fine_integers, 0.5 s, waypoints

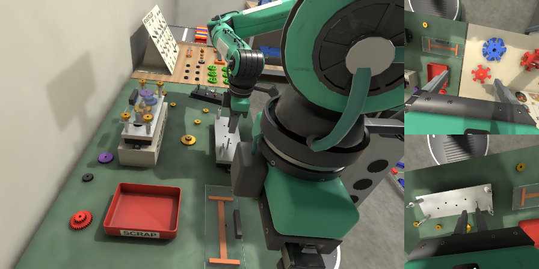R 392 58 124, 1 0 -100, -1 100 0, 20. L 435 523 319, 0 0 -100, 0 100 0, 110. Base. Camera 519 657 552, -5 -79 -62, -99 -2 10
39191,5821,12398,-167,31352,0,1984,43499,52269,31948,0,-31392,47,11000,0,0,0

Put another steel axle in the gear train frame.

38809,-9919,13028,-180,31371,-52,1984,43494,52164,32001,0,-31405,16,11000,2,1,4
